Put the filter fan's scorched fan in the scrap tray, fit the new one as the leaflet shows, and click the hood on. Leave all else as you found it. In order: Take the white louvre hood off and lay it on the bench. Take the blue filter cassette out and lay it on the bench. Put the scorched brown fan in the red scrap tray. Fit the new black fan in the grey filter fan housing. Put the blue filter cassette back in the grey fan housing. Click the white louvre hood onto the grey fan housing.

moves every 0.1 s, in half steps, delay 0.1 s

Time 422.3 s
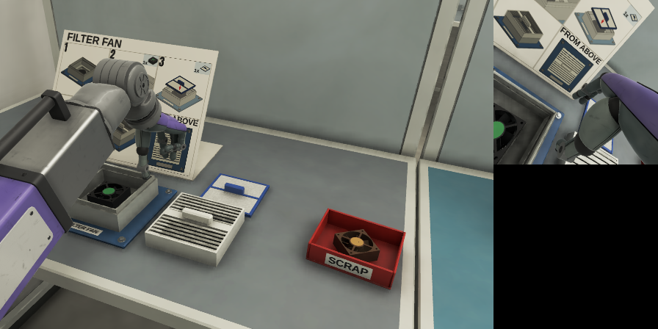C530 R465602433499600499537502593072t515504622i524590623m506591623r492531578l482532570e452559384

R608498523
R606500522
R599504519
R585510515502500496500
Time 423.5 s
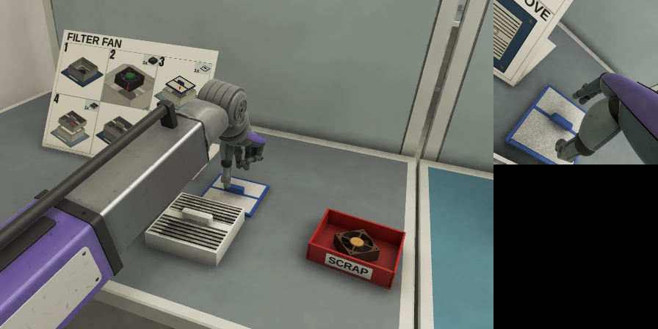C530 R502612441500600499537501593072t515504622i524590623m506591623r491531578l481532570e483567393

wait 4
R499506497t500503500i500497500m500497500
R499514497t500507500i500494500m500493500
R499520497t500510500i500491500m500490500
R499520497502498501500t500510500i500489500m500489500
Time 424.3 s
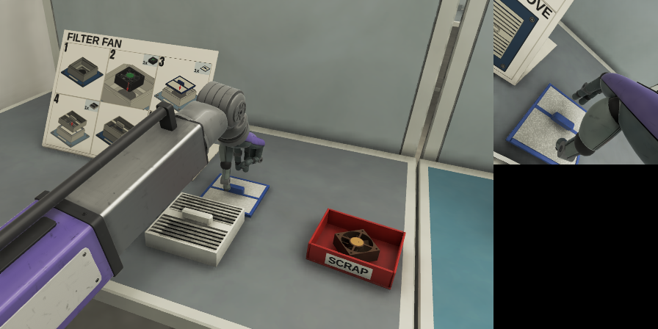C530 R501613441500600499537501593066t515507622i524588623m506588623r491531578l481532570e483568393

R500520496t500508500i500489500m500489500
R500520496t500505500i500489500m500489500
R501518498t500505500i500495500m500495500
R501516498t500505500i500496500m500495500
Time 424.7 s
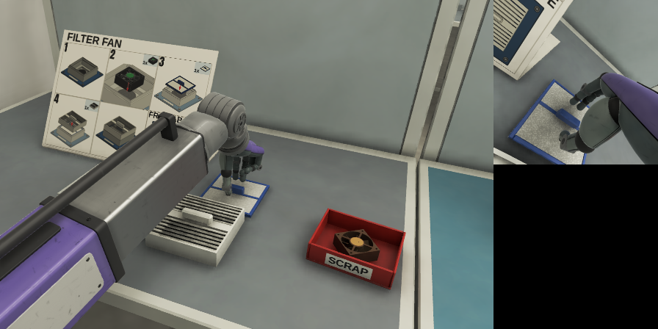C530 R501617441500600500536500593042t515517622i524574623m506575623r491531578l481532570e483572392

R501508498t500507500i500497500m500497500
Rt500497500i499500500m500499500
Rt501507498i499494499m500494498r500499498l501500499
Rt500501500i500499500m500499500r499500500l501500500
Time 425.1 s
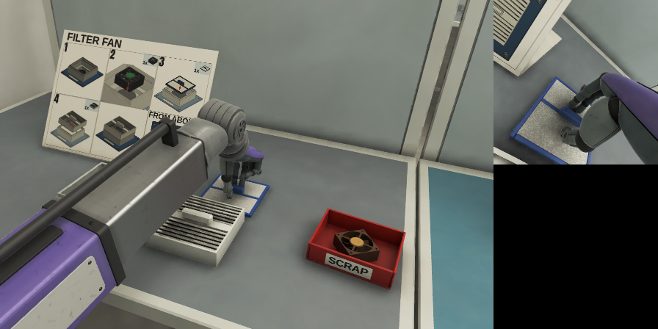C530 R501620441500600500536500593033t515522622i524570623m506570623r491531578l481532570e483574392

Rt500503499i501500500r499500500
Rt501513497i500496500m500495499r500500498l501500499
Rt500502500i500499500m500498500r501500500l500501501
R498500499t499503501i500496500m500495500
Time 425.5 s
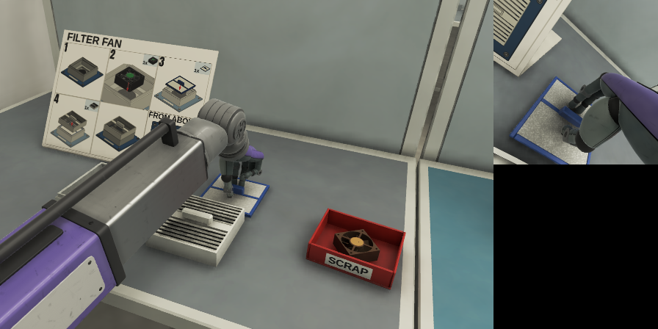C530 R501620441500600500536500593027t516526621i524568623m506567623r491531578l482532570e483574392

Rt499502502i500495500m500497501r500500501
Rt499507501i500492500
Rt500504500i500496500m500496500
Rt500505500i500497500m500496500l501500500
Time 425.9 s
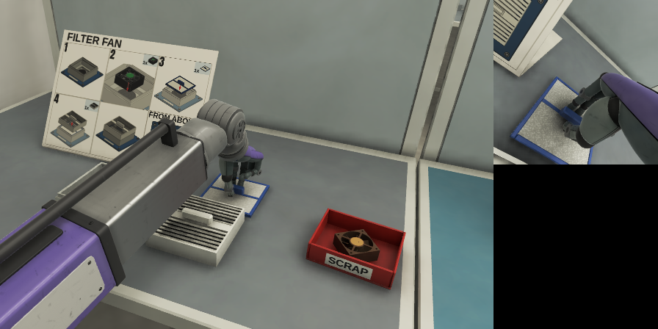C530 R501620441500600500536500593015t515532622i524562623m506562623r492531578l481533571e483574392

Rt500503499i500501500m500498499
Rt501510497i499496499m500496498r500499497l501499498
Rt502516493i499493498m500493496r500499496l501499496
Rt502516493i499491498m500491496r500499496l502499496
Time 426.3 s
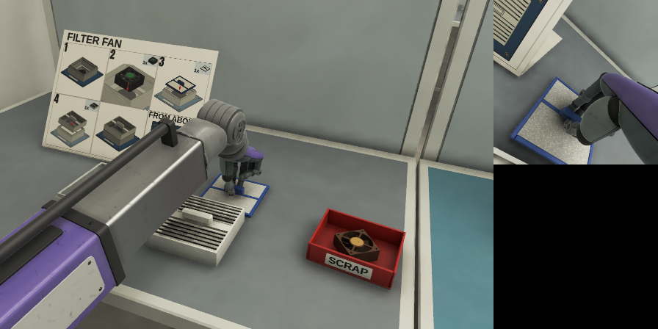C530 R501620441500600500536500593009t515536622i523560622m506560622r491531577l482532569e483574392

R501496498r500499496l502500496
R500492500r500499496l502500496
R498486499m499492497r500499496l501499496
R499480497r500499496l501499496
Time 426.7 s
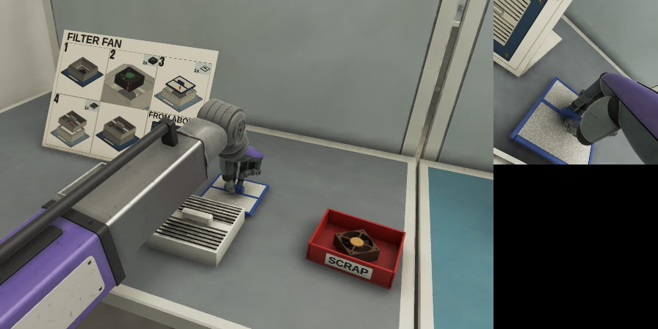C530 R501620441500600500536500593007t515537621i524559622m507559622r492530573l483532565e483574392

R499476497r500499496l500499496
R501472498
R501472498r500499496l500500497
R501476498r500499496
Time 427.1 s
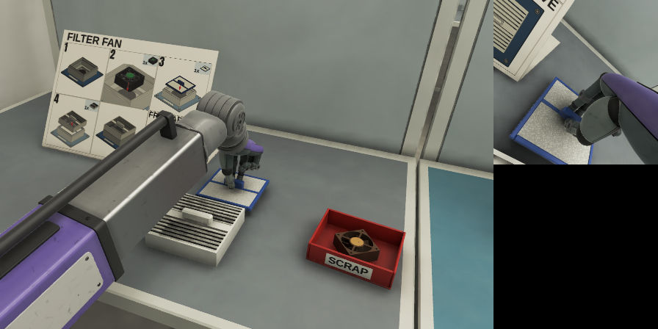C530 R501616441500600500536500593007t515537621i524559622m507559622r492529569l483530560e482570392

R501484498
R500490500t502515494i499494498r500500497l501501499
hold
hold
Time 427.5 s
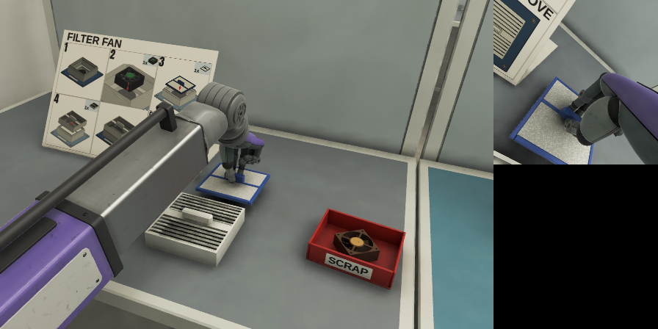C530 R501612441500600500536500593007t515537621i524559622m507559622r492528566l483531557e483568392

hold
R501480498t501514495m499493497r500501498
R500462496
R492448483t501513495
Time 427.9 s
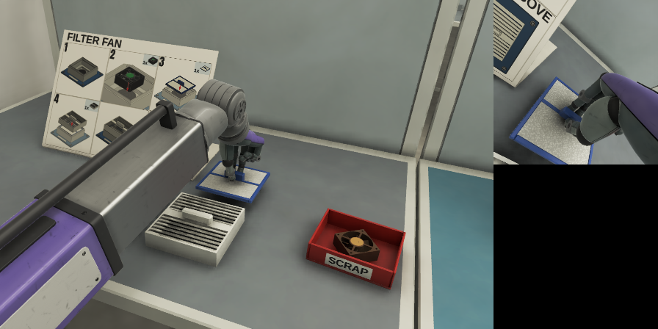C530 R501609441500600500536500593007t515536621i524559622m506559622r492529565l484531556e483565393

R482452470t502513495r500500498
R461466455i499495498m500494497l500500501
R439484445
R413494453t502512496
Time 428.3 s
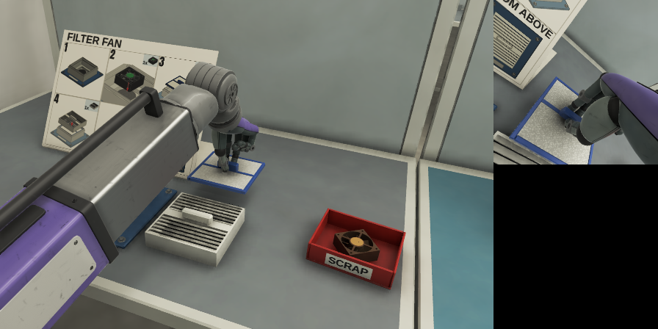C530 R496603435500600500536500593007t515536621i524559622m506559622r492529564l483531556e479560388

R397498470
R390500482t501513495
R391498485500498500500m499494498
R392496488
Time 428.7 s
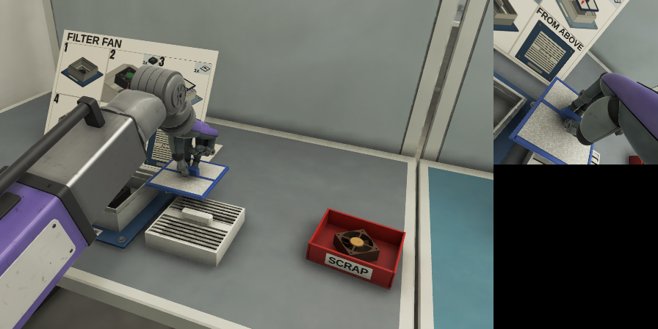C530 R476603430501600500536500593007t515536622i524559622m507559622r492528564l483531556e462560380

R390496487503498499500
R389496489
R391496489t502512496i499495499
R404496491
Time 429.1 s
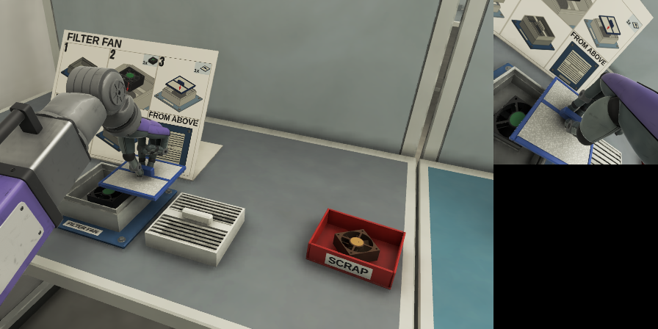C530 R453602428502600501535498594007t515536621i524559622m506559622r492528564l483531556e443561376

R422498490
R449504493t502511496i499496499m500495498
R471510496
R490510498t501510496
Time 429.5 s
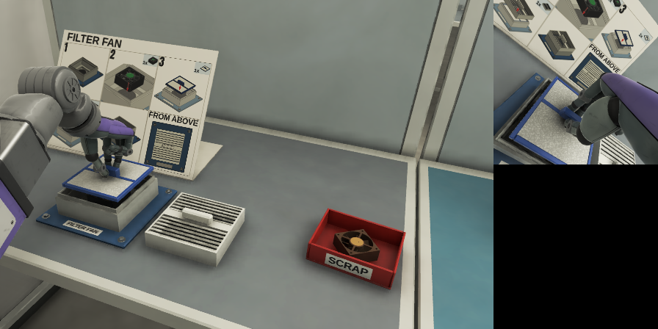C530 R439603426502600501535498594008t515536622i523559622m506559622r492528564l483531556e430561375

hold
hold
R501498498t502511496
Rt502512495i499495498m499494497
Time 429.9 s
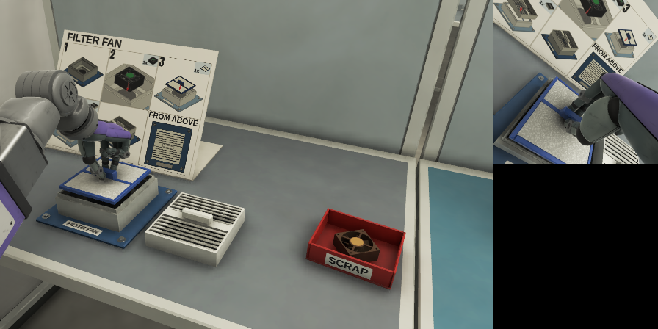C530 R438604426501600501535498594008t515536622i523559622m507559622r492528564l483531556e428562374

R500500500t502514495i499493498m499493497
R501504503498500499500m499492497
R501506503t501516494i499491498
R501508503498498499500m500491497
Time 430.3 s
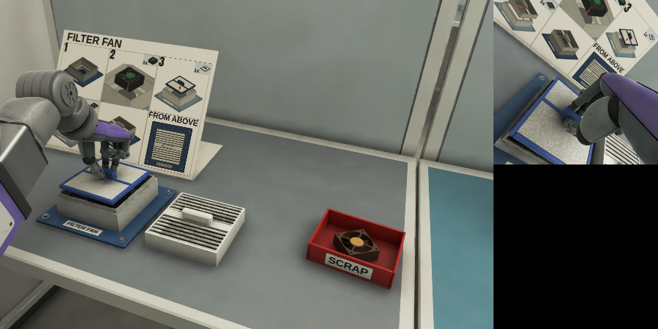C530 R438604427502600500535499594007t515536621i524559622m506559622r492528564l483531556e428563375

R502508501t502517493
R503508499500500500500t502515494i499493498m500492496
R503510497t501513495i499495498m499494497
R501512498t501510497i499496499m499495498
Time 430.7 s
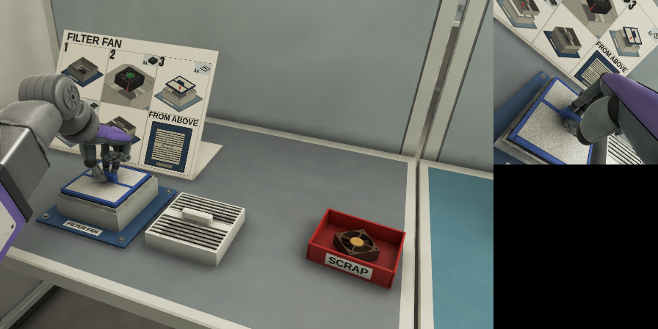C530 R438607427502600500535500594007t515536622i524558622m507558623r492528564l483531556e428564376

R501512498t501509497i499497499m499496498
R500512500t501509497i499498499
R501512498t501508497m500498499
Rt501509497m500497499r499501499
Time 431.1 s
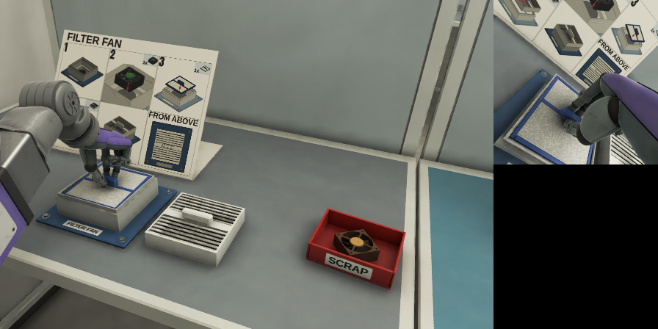C530 R438609427502600500535499594008t515535622i523559622m506558622r492528564l483531556e428566376

Rt502513496i499494499m500494498l501500502
Rt502517494i499491498m500491496
Rt502517493l500500501
Rt501513495i499493498m499493497
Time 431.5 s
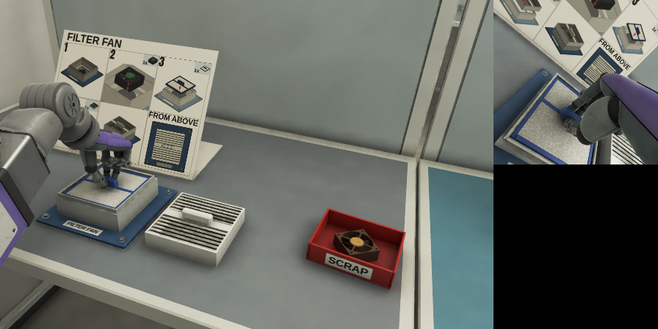C530 R438609427502600500535499594007t515536622i524558622m507559622r492529565l483531557e428566376

Rt500504498i499498499m499498499r500500499
R502500501t500499500i500501500m500501500r501500500l501500500
Ri500501500m500501500r501500500
Rt500499500i500502500m500502500r499500500
R501498498i500502500r499500500
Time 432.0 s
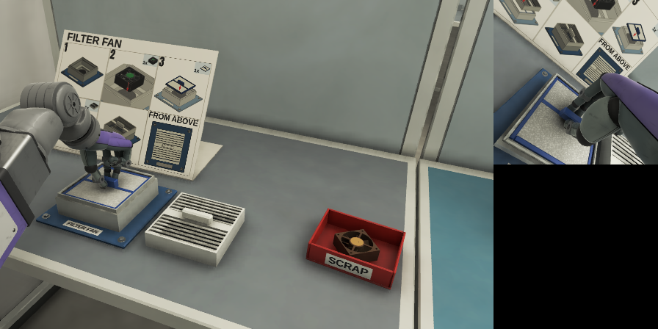C530 R438609427502600500535499594010t515534622i524560622m506560623r493529565l483531557e428566376

R501492498t500497500i500504500m500504500
R501478498t500492500i500508500m500507500r500500503l500499504
R503462497t500491500i500508501m500508500r500501505l499500505
R514448493t500494500r500501506l500500505
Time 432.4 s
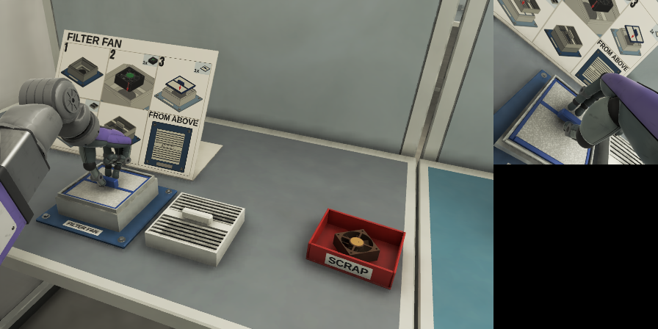C530 R438607427502600500535499594021t515530622i523566622m506565623r492529567l483531558e428565376

R530446487t500498500i500502500r499501506l500501508
R556462477r499502505l500501505
R578482467r500501503l499501505
R595494459499500502500r500501503l500501504
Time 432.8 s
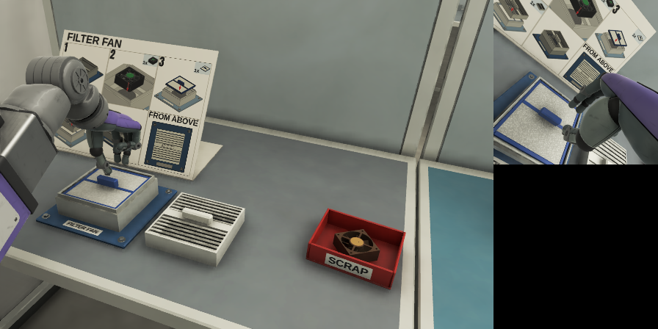C530 R446598424502600500535499594028t515526622i523569622m506569623r491531575l482531566e433558374

R602496457l500501502
R606496457r500500502l500501502
R604498458r500500501l500500502
R601500459500502500500
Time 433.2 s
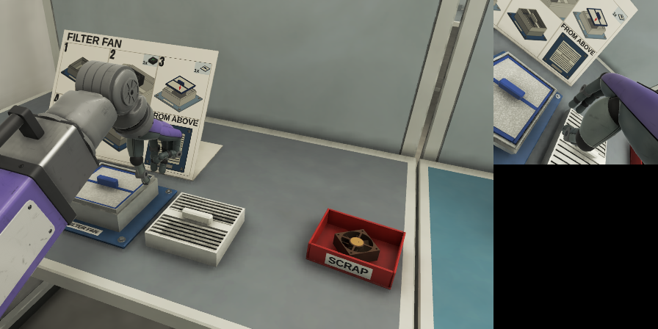C530 R466598416500600500535500594028t515526622i523569622m506569623r491531577l482532568e449557367

R592504464
R571512472l500500501
R550522480498500499500
R527530488
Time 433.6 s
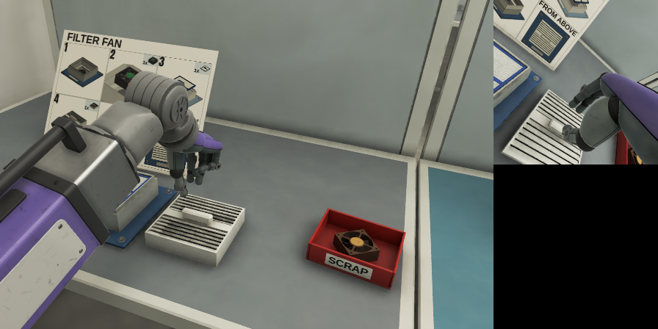C530 R482599410500600500535500594028t515526622i523569622m506569623r491531578l482532570e464558362

R513532495
R503522497
R501508498
hold
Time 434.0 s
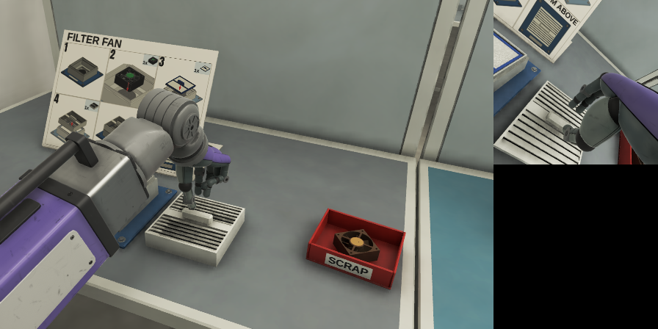C530 R485605409500600499535501594028t515526622i523569622m506569623r491531578l482532570e466562361

hold
R501506498
R499516497
R499522497
R499522497
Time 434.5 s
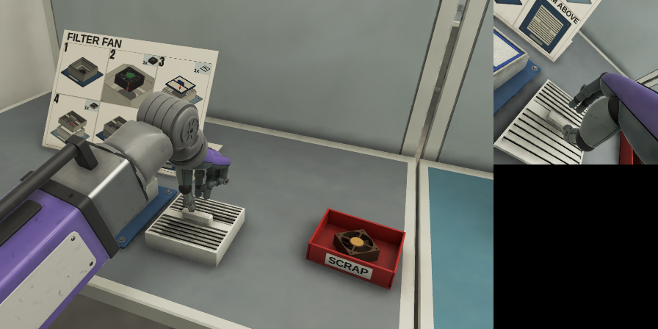C530 R485606408500600499535501594028t515526622i523569622m506569623r491531578l482532570e466564361

R501520498
R502520496
R501520498
R500518500
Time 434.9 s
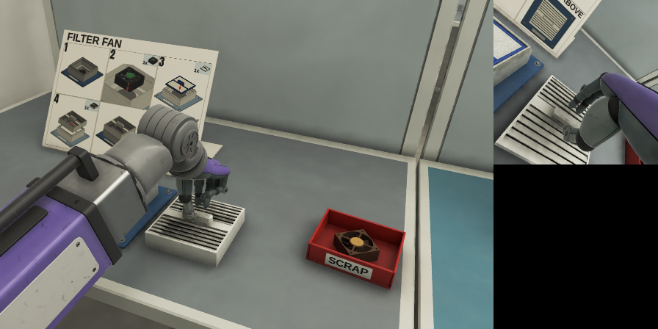C530 R485612408500600499535501594028t515526622i523569622m506569623r491531578l482532570e466569360

R500510500
hold
hold
hold
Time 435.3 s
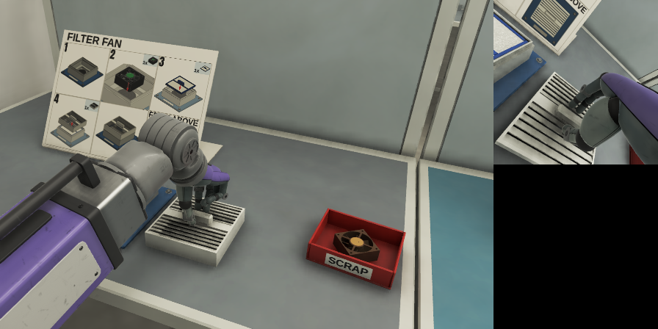C530 R485614408500600499535501594028t515526622i523569622m506569623r491531578l482532570e466570360

Rt500503500m500497500
R499500497t500507500i500497500m500494500
Rt500510500i500493500m500491500
Rt500506500i500492500m500496500
Rt500504500i500492499m500496500
Rt500503500i500498500m501500500
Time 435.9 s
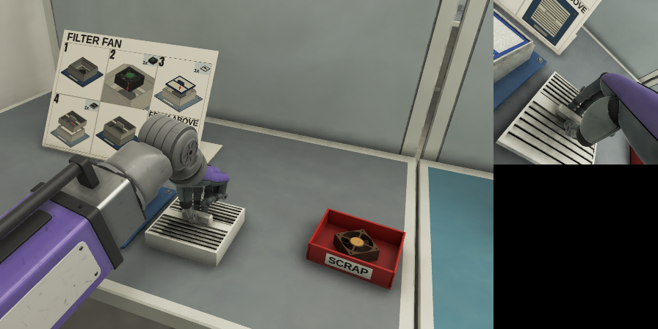C530 R484614408500600499535501594014t515534622i524563622m506562623r491531578l482532570e466570360

Rt501500500i500503501
Rt501506497i499500500m500497498r500499498l501500499
Rt502513495i499495499m499493497r500499496l501499496
Rt502516493i499492498m499491496l502499496
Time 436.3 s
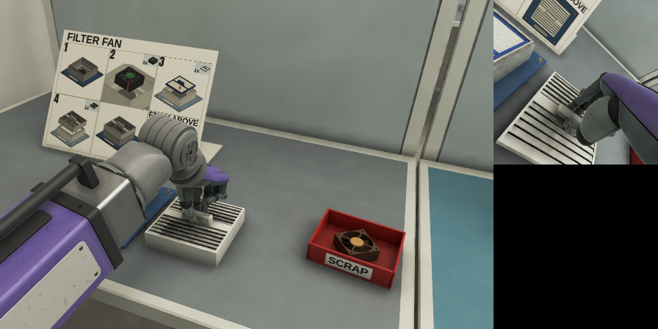C530 R484614408500600499535501594011t515535621i523562623m507562622r492531577l482532569e466570360

Rr500499496l502500496
Rt501515494i499492498m499491497r500499496l502500496
R501496498r500499496l501500496
R501494498r500499496l501499496
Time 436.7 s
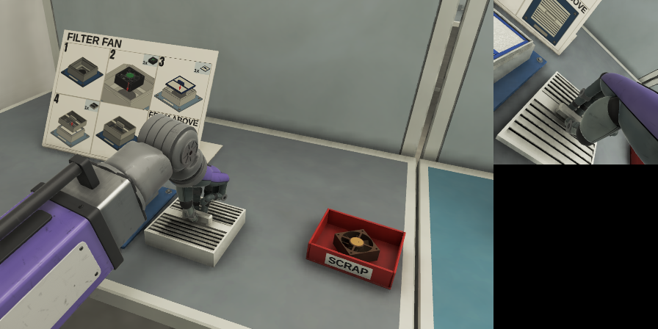C530 R484614408500600499535501594009t515537621i523561622m506561622r492530573l483531564e466570360

R500490500i499493498r500499496l500499496
R500482500
R500476500r500499496l500500497
R501474498r500499496
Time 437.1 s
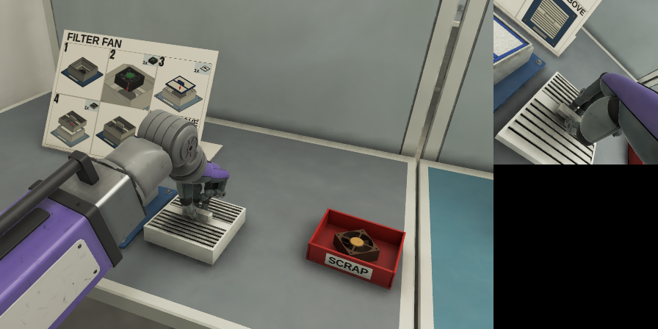C530 R484612408500600499535501594009t515537621i523561622m506560623r492529569l483530559e466569360

R501474498
R501476498r500500497
R500480500
hold
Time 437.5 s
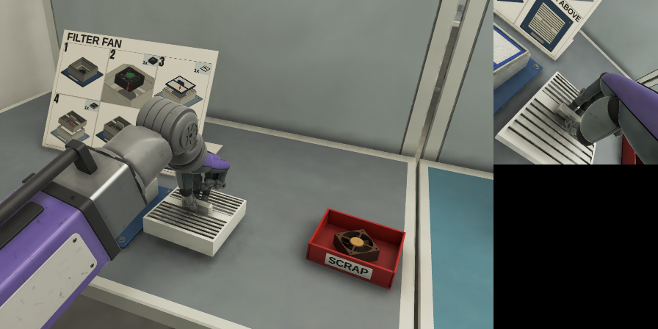C530 R484607408500600499535501594009t515537621i523561622m506560623r492528566l483530557e466565360

hold
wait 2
Rt500514494r500501497
R501500498
hold
